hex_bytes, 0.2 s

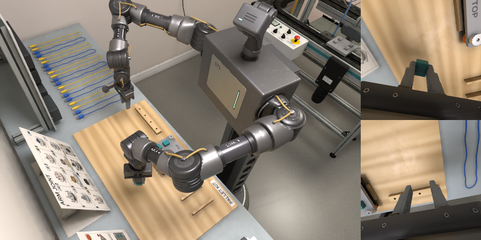R -200 1094 948, 0 100 0, -60 0 80, 38. L -101 1144 555, 0 100 0, 99 0 11, 24. Base. Camera 1250, 5 79 62, 100 -7 0

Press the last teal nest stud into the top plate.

800800800800800800A828CC8E97F78027FD9B6FFB800800800
